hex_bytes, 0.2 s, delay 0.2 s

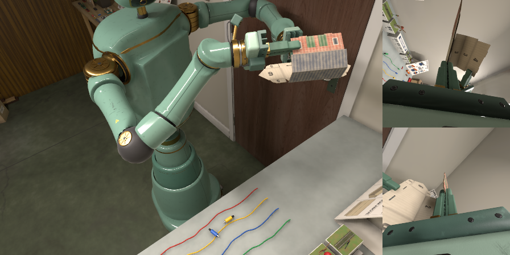R 211 332 610, 100 -1 0, -1 -83 -56, 1. L 271 438 713, 0 0 -100, 1 -100 0, 1. Base. Camera 1737, -9 68 73, 99 13 0

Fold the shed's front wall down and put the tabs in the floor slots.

8AC7708037F380B481FED800800800800800800FFF800800800
